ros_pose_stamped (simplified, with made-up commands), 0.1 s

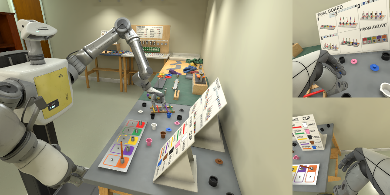R 477 -384 221, -27 64 -72, 84 -21 -50, 47, tips 13 19 134, 25 82 136, 7 82 135, -10 43 71. L 621 279 78, 15 -27 -95, -91 -42 -2, 16, tips 16 -35 134, 26 -67 135, 7 -67 135, -11 -44 71. Base. Camera 760 -677 579, -21 89 -40, 97 23 1
right_pose: {position: {x: 0.4773, y: -0.3835, z: 0.2210}, orientation: {x: -0.775, y: -0.508, z: -0.070, w: 0.369}}
right_gripper: {position: 0.0475}
right_thumb: {thumb_x: 0.0133, thumb_y: 0.0187, thumb_z: 0.1343}
right_index: {index_x: 0.0254, index_y: 0.0822, index_z: 0.1356}
right_middle: {middle_x: 0.0069, middle_y: 0.0825, middle_z: 0.1351}
right_ring: {ring_x: -0.0105, ring_y: 0.0433, ring_z: 0.0712}
left_pose: {position: {x: 0.6206, y: 0.2785, z: 0.0779}, orientation: {x: 0.832, y: -0.532, z: 0.137, w: 0.074}}
left_gripper: {position: 0.0159}
left_thumb: {thumb_x: 0.0159, thumb_y: -0.0346, thumb_z: 0.1342}
left_index: {index_x: 0.0257, index_y: -0.0668, index_z: 0.1352}
left_middle: {middle_x: 0.0068, middle_y: -0.0665, middle_z: 0.1353}
left_ring: {ring_x: -0.0108, ring_y: -0.0436, ring_z: 0.0710}
base: {forward: 0.0000, left: 0.0000, turn_left: 0.000}

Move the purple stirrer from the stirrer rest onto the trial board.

right_pose: {position: {x: 0.4775, y: -0.3828, z: 0.2210}, orientation: {x: -0.775, y: -0.508, z: -0.069, w: 0.369}}
right_gripper: {position: 0.0469}
right_thumb: {thumb_x: 0.0132, thumb_y: 0.0187, thumb_z: 0.1343}
right_index: {index_x: 0.0257, index_y: 0.0820, index_z: 0.1356}
right_middle: {middle_x: 0.0069, middle_y: 0.0822, middle_z: 0.1352}
right_ring: {ring_x: -0.0103, ring_y: 0.0433, ring_z: 0.0718}
left_pose: {position: {x: 0.6375, y: 0.3327, z: 0.0645}, orientation: {x: 0.826, y: -0.559, z: 0.068, w: 0.032}}
left_gripper: {position: 0.0155}
left_thumb: {thumb_x: 0.0165, thumb_y: -0.0350, thumb_z: 0.1342}
left_index: {index_x: 0.0257, index_y: -0.0661, index_z: 0.1352}
left_middle: {middle_x: 0.0068, middle_y: -0.0663, middle_z: 0.1353}
left_ring: {ring_x: -0.0107, ring_y: -0.0437, ring_z: 0.0707}
base: {forward: 0.0001, left: 0.0000, turn_left: 0.000}
